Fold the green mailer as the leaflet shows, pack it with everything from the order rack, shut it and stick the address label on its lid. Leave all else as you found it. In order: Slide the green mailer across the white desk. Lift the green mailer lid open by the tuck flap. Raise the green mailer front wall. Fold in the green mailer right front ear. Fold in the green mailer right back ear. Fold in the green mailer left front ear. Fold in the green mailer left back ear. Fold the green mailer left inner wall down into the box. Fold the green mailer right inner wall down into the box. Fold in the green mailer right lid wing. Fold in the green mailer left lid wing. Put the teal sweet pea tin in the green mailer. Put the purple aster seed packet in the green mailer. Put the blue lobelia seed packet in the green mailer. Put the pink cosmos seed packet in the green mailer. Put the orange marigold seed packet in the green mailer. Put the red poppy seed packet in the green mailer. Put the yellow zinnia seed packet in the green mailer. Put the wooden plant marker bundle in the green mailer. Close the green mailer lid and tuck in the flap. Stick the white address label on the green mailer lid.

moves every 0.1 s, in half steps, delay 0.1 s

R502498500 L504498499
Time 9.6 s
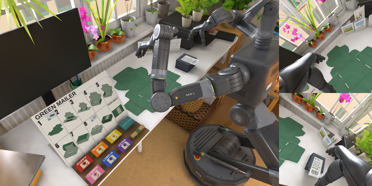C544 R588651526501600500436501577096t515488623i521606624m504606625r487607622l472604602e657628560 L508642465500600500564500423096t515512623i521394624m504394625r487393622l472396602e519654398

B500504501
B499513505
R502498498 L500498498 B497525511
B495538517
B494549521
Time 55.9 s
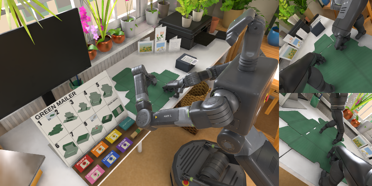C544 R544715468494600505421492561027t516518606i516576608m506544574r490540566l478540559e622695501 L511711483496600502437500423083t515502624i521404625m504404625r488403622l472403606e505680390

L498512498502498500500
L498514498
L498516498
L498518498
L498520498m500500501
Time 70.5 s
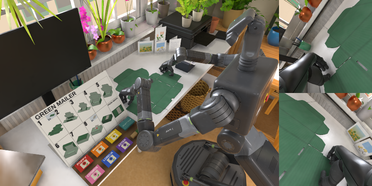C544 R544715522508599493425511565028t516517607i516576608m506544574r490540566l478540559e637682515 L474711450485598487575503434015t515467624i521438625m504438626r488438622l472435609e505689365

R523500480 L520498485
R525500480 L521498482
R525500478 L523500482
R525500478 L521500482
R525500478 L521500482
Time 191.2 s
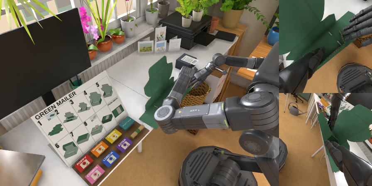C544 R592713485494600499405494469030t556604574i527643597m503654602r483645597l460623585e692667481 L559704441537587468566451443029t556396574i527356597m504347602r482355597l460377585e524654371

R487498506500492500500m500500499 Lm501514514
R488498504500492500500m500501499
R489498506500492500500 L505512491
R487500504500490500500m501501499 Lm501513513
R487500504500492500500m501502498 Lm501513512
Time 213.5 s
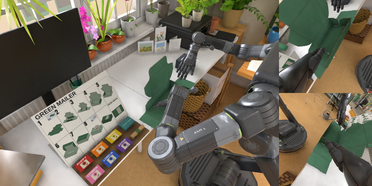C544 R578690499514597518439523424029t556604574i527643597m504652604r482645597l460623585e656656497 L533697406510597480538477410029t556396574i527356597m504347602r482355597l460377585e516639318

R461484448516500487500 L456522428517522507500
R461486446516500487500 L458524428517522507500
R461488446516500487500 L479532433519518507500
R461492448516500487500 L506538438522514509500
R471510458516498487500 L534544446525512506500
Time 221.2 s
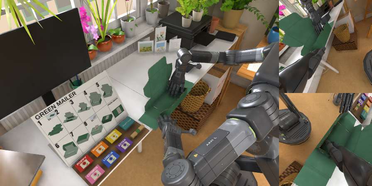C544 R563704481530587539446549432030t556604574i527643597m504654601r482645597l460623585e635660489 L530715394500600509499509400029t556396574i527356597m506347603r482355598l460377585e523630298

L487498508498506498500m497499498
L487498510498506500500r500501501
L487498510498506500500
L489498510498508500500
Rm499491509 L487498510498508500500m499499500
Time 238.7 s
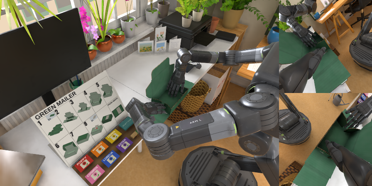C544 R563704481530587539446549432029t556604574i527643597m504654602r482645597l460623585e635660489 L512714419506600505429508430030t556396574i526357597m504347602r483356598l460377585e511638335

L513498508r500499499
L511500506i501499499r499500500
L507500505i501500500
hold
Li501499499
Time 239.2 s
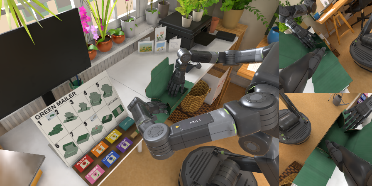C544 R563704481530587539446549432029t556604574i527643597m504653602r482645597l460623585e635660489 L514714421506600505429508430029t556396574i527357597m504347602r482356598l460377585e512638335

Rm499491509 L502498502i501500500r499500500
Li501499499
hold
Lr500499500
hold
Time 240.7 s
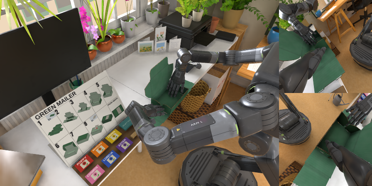C544 R563704481530587539446549432029t556604574i527643597m504654602r482645597l460623585e635660489 L509714414505600505434507425030t556396574i527356596m505347602r483356599l460377585e512636329

L488486441504472497500
L496482438507470495500r499496495
Rm499491509 L500486451505476495500
L502492473504486497500
Rm500492507 L501496496r500497496
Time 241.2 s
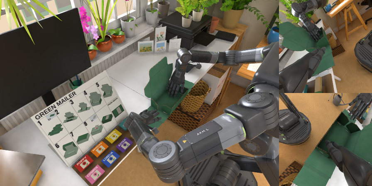C544 R563704481530587539446549432029t556604574i527643597m504653603r482645597l460623585e635660489 L506711401506599509452511413030t556396574i527356597m504346602r483358602l460377585e516632313

Rm500493507
Rm500492508
hold
hold
L504500499500498500500
Rm500491509 L508500497502496500500
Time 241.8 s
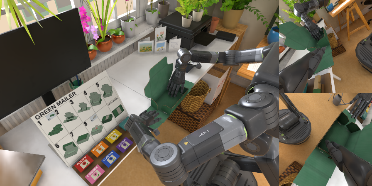C544 R563704481530587539446549432030t556604574i527643597m504654601r482645597l460623585e635660489 L506711400506599510453512412030t556396574i527356597m504346602r483358602l460377585e516632312

L511502492502494500500
L511502492502494500500
L511502492502494500500
L509500492502494500500
Rm500491509 L511500492502494500500
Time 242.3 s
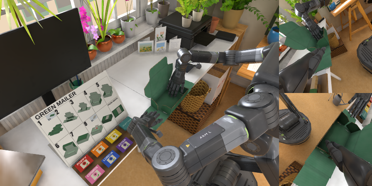C544 R563704481530587539446549432029t556604574i527643597m504654601r482645597l460623585e635660489 L508712398506599512457513410030t556396574i527356597m504346602r483358602l460377585e517632309

L511502492502494500500
L511502492504494499500
Rm499491510 L511502492504494499500
L511500492502494500500
L511502492502494500500
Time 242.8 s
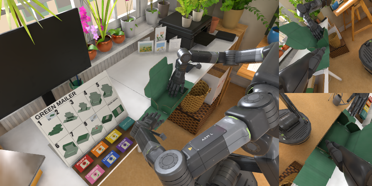C544 R563704481530587539446549432030t556604574i527643597m504654602r482645597l460623585e635660489 L510712396505599515463516409030t556396574i527356597m504346602r483358602l460377585e519631305

Rm500491509 L511502494502494500500
Rm500492508 L511502494502494500500
L511502492502494500500
Rm500491509 L511502492502494500500
L509502492502494500500
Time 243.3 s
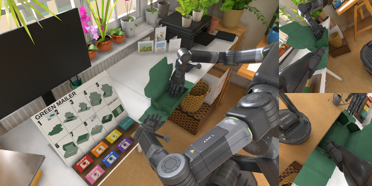C544 R563704481530587539446549432029t556604574i527643597m504654602r482645597l460623585e635660489 L513713394505598517467517407030t556396574i527356597m504346602r483358602l460377585e521630302

L509502494502494500500
L511502492504494499500
L511502492504494499500
L511502492502494500500
L511502494502494500500
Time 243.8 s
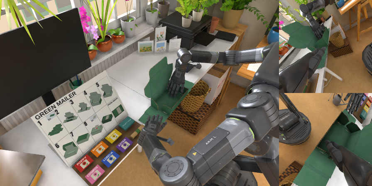C544 R563704481530587539446549432029t556604574i527643597m504653602r482645597l460623585e635660489 L515714392504598519472520406030t556396574i527356597m504346602r483358602l460377585e523629299

L511500494502494498500
L509500492502494500500
Rm500490509 L511500492502494500500
L511502494502494500500
L511502494502494500500
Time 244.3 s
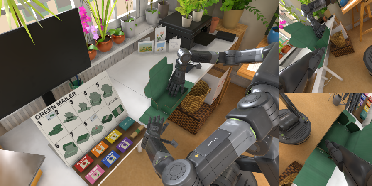C544 R563704481530587539446549432029t556604574i527643597m504653602r482645597l460623585e635660489 L517714390504598521477522405030t556396574i527356597m504346602r483358602l460377585e524629296

Rm500490510 L511502494502494500500
Rm500489511 L511500492504494499500
L511500494504494499500
L511502492502494500500
L511500494502494500500
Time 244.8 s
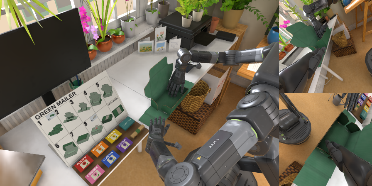C544 R563704481530587539446549432029t556604574i527643597m504653602r482645597l460623585e635660489 L519715388503597524482524405030t556396574i527356597m504346602r483358602l460377585e526628294

L511500494502494498500
Rm500489511 L511502494502494500500
L511502494502494500500
L511502494504494499500
L511502494504494499500
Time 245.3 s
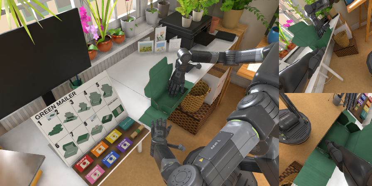C544 R563704481530587539446549432029t556604574i527643597m504653602r482645597l460623585e635660489 L522715386503596526487526404030t556396574i527356597m504346602r483358602l460377585e528628292

L509502494502494500500
L509500494502494500500
L509500494502494500500
L511502494502494500500
Rm501490511 L512504496504494499500
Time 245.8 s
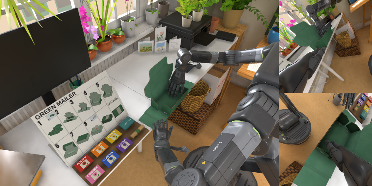C544 R563704481530587539446549432029t556604574i527643597m504653602r482645597l460623585e635660489 L524716385502596528491528404030t556396574i527356597m504346602r483358602l460377585e529628290

L512506498504494499500
L512508496504492499500
Rm501491509 L509506494504492499500
L511506494504492499500
L510506496504494499500
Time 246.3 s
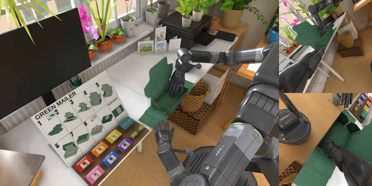C544 R563704481530587539446549432029t556604574i527643597m504653602r482645597l460623585e635660489 L527718383500595532498532405030t556396574i527356597m504346602r483358602l460377585e534631286

L510506496504494499500
L507508493504494499500
L507510493504494501500
L508512497504494501500
Rm500491509 L506512497504492501500
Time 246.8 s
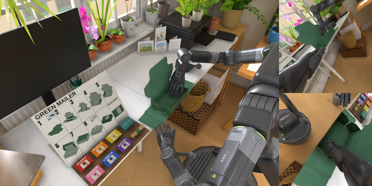C544 R563704481530587539446549432029t556604574i527643597m504653602r482645597l460623585e635660489 L528720382499594535502535406030t556396574i527356597m504346602r483358602l460377585e539635283

L504512497506492501500
L504512497506492501500
L504512499506494501500
L504512497504494499500
L503512495504494499500
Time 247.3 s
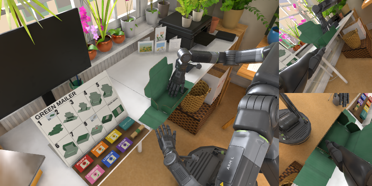C544 R563704481530587539446549432029t556604574i527643597m504653602r482645597l460623585e635660489 L529723381496592540508540409030t556396574i527356597m504346602r483358602l460377585e548642280

Rm501491508 L504512497506494501500
L506512499506494501500
L506512499506494501500e544530495
Rm501490510 L504510497504492501500
R507514505 L506512497504494501500
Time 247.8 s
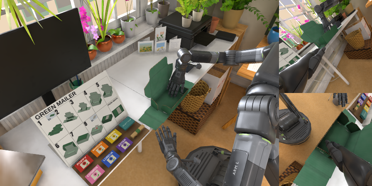C544 R563704481530587539446550432029t556604574i527643597m504653601r482645597l460623585e635660489 L530725380494590544511544411030t556396574i527356597m504346602r483358602l460377585e555647279

L504512497506494501500
Rm501489511 L504512499506494501500
L504510499504494499500
L504512499502496500500e531522501
L500512500502496500500
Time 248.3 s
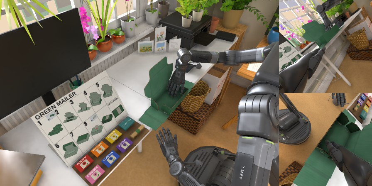C544 R563704481530587539446549432029t556604574i527643597m504653602r482645597l460623585e635660489 L531728379491588547516548414030t556396574i527356597m504346602r483358602l460377585e565654278

Rm501489511 L500512500
L500510502502498500500
L500512502502498502500
Rm501490511 L500512500
L500512500502498500500
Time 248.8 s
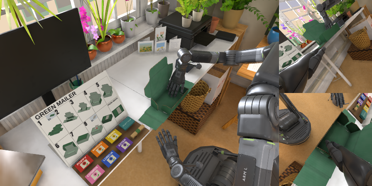C544 R563704481530587539445549432029t556604574i527643597m504653602r482645597l460623585e635660489 L531731379490587548517550415030t556396574i527356597m504346602r483358602l460377585e569657279

L500512502
Rm501491509 L500514502
L498512502e513514508
L498512502
L498512502
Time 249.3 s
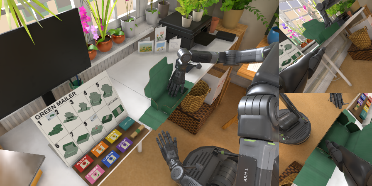C544 R563704481530587539445549432029t556604574i527643597m504653602r482645597l460623585e635660489 L531734379490586549518550415030t556396574i527356597m504346602r483358602l460377585e572660281

L500514502
Rm501491509 L500512502
L497508505
Rm501491508 L493504509e503512508
L489500510
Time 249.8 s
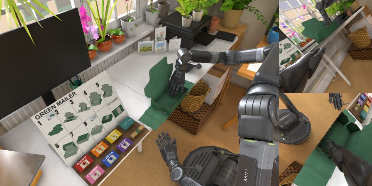C544 R563704481530587539445549432029t556604574i527643597m504653602r482645597l460623585e635660489 L531737379490586549518550415030t556396574i527356597m504346602r483358602l460377585e573663282

Rm501491509 L489500510
Rm501490510 L489498510
L490500512
Rm501491510 L489500510e501510508
L489500510
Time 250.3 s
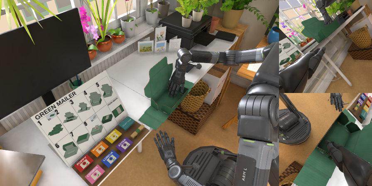C544 R563704481530587539445549432029t556604574i527643597m504653602r482645597l460623585e635660489 L528737381490587549518550415030t556396574i527356597m504346602r483358602l460377585e572665284

L489500510
Rm501491509 L489498510
Rm501492508 L489498510
L489498510
Rm501491508 L489500510
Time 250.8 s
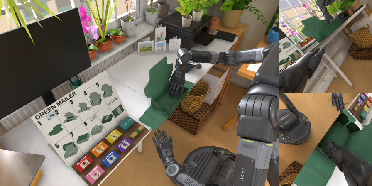C544 R563704481530587539445549432029t556604574i527643597m504653602r482645597l460623585e635660489 L526737383490587549518550415030t556396574i527356597m504346602r483358602l460377585e571666285

L487500510
L489498510
Rm501490510 L489498510
Rm501491509 L491498510
hold
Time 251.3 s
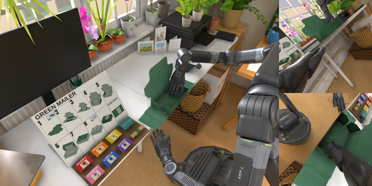C544 R563704481530587539445549432029t556604574i527643597m504653601r482645597l460623585e635660489 L524737384490587549518550415030t556396574i527356597m504346602r483358602l460377585e569667287

Rm500491510
hold
Rm500490511
Rm501490510
L498496502
L499492504
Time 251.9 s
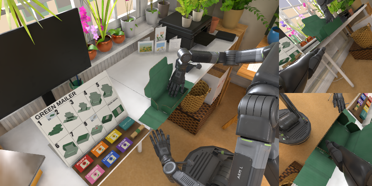C544 R563704481530587539446549432029t556604574i527643597m504653602r482645597l460623585e635660489 L523737385490587549518550415030t556396574i527356597m504346602r483358602l460377585e568667287

L496482503
L498474502
L498466500498498500500
Rm500491509 L500462502
L503458504496500499500
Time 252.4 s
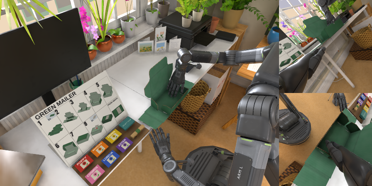C544 R563704481530587539445549432029t556604574i527643597m504653602r482645597l460623585e635660489 L523732385490587549518550415030t556396574i527356597m504347602r483358602l460377585e566663284

L503458506
L504456510
L506456511498500500500
Rm501491508 L508452513m500499499
L511448516496500499500
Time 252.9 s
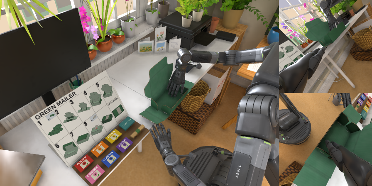C544 R563704481530587539446549432029t556604574i527643597m504653602r482645597l460623585e635660489 L523723386490588547519548414029t556396574i527356597m504347603r483358602l460377585e560656281

L514448522m500498498
Rm501490510 L516450526m500498497
L515464520498500500500
hold
Lm501497497
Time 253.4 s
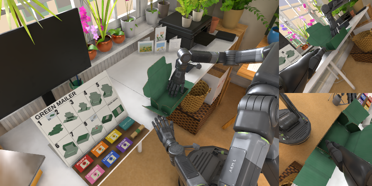C544 R563704481530587539446549432029t556604574i527643597m505653602r482645597l460623585e635660489 L527712390490589544519545413029t556396574i527356597m503348603r483358602l460377585e548643280

Lm501498498
Rm500490511 Lm501498497
Lm502498497
R507514505m500491510
Lm502499499
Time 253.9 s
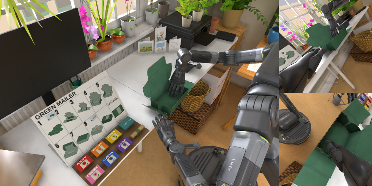C544 R563704481530587539446549432029t556604574i527643597m504653603r482645597l460623585e635660489 L527712390490589544519545413030t556396574i527356597m504347601r483358602l460377585e548644280

Rm500492508
L501500504
Lm501500500
hold
Rm500491509
Lm502500501
hold
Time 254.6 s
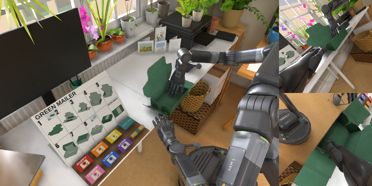C544 R563704481530587539446549432029t556604574i527643597m504653602r482645597l460623585e635660489 L527712390490589544519545413030t556396574i527356597m504347601r483358602l460377585e549644280

Rm500491508 L501498504m502499500
L503494508m501499498
L504490512m501501501
Rm500491509 L506488511m501503503
L506488511m501497496
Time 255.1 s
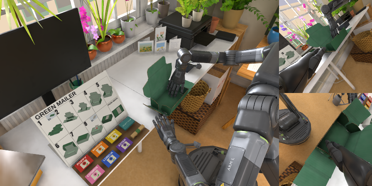C544 R563704481530587539446549432029t556604574i527643597m504653602r482645597l460623585e635660489 L527711391490589544519545413029t556396574i527356597m504349605r483358602l460377585e548643281

L508488509498502498500m502495493
L506488511m502493491
L504488510m501494491
Rm500491510 L506490511m501494492
L508490511m500495492
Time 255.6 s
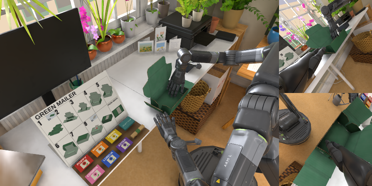C544 R563704481530587539446549432029t556604574i527643597m505653601r482645597l460623585e635660489 L529709393491590544519544412028t556396574i527356597m505349605r483358602l460377585e543640282

Rm500490510 L506490511m500495492
L506490511m500496492
L506490511m501496492
Rm500491509 L508490511498500500500m501499495
L508490511m501496493
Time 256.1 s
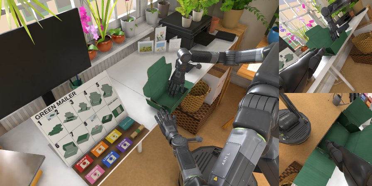C544 R563704481530587539446549432029t556604574i527643597m504653602r482645597l460623585e635660489 L530707394491590544519544412030t556396574i527356597m504346599r483358602l460377585e541639283

L508492511m501499498
L508492511m501499500
L508492511
L508490511m501501502
L508492511
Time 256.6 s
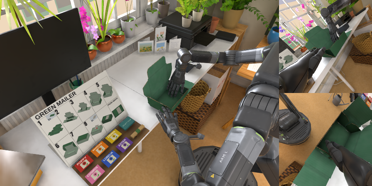C544 R563704481530587539446549432029t556604574i527643597m504653602r482645597l460623585e635660489 L532705396491590543519544412031t556396574i527356597m504345597r483358602l460377585e538638285

Rm500492509 L508492511498500500500m502501502
L508494511
L508494513m502501502
Rm500493508 L508496511498502500500m502501502e487496510
L508496513
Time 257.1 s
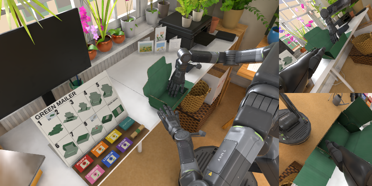C544 R563704481530587539446549432029t556604574i527643597m504653603r482645597l460623585e635660489 L534703398491590542520543412030t556396574i527356597m504346599r483358602l460377585e537638286

L506494511m502501502
Rm500491509 L508494511m501500501
Rm499492507 L508494511m501501502
L510496513498500498500
Rm499493506 L508496513m501500500
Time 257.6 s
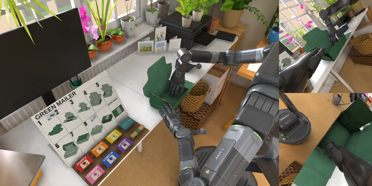C544 R563704481530587539446549432029t556604574i527643597m504653602r482645597l460623585e635660489 L536702401491590542519543412030t556396574i527356597m505347602r483358601l460377585e535638288

Rm500492507 L508496513e490500512
Rm500492508 L508496513m501499499
Rm500491509 L508496513
L510496513
L510496513498502500500m500501501
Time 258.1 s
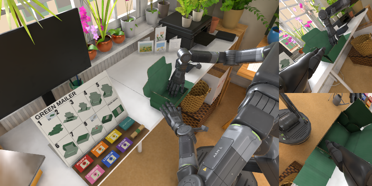C544 R563704481530587539446549432029t556604574i527643597m505653601r482645597l460623585e635660489 L538702403492591541520542411030t556396574i527356597m505346602r483358601l460377585e533639290

L510496513e488502512
Rm499491510 L508498513496500501500
L508498511m501500499
R507512505 L508498511m501499498
Rm499492509 L510498511498502498500m501500499e492502511
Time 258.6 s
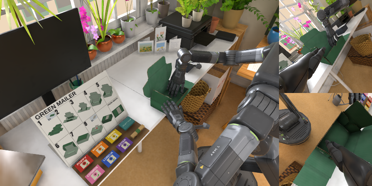C544 R563704481530587539446549432029t556604574i527643597m504653602r482645597l460623585e635660489 L540701405492591540520540411030t556396574i527356597m504347602r483358601l460377585e531640293

L512498514e483498519
L512496514496502499500e476490526
Rm500493507 L512496514494500499500m502499499e472488529
L510496511494500499500m503499499e470484529
L510498513494500499500e469482534
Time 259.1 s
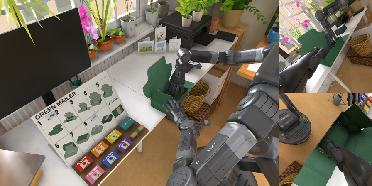C544 R563704481530587539446549432029t556604574i527643597m504653602r482645597l460623585e635660489 L542701408493593537520538410030t556396574i527356597m503347601r483358601l460377585e526639299

Rm500492508 L512500514494500499500e468480538
L512500514494502499500e466478542
L510502511492502499500m503500500e464474542
L510502511492502499500e465472546
L512500512491502497500e466470552
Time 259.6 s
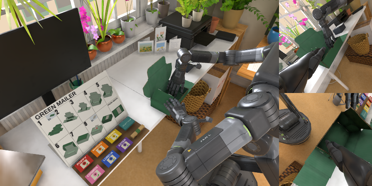C544 R563704481530587539446549432029t556604574i527643597m505653602r482645597l460623585e635660489 L545701410494594533520534408030t556396574i527356597m503346600r483358601l460377585e520635306

L512504510492502499500m504500501e467468556
Rm499492508 L512504510490502500500m504500501e465464560
L510504511490502500500m504501502e468460566
L508506509489502498500e471460568
L505508507e477464559
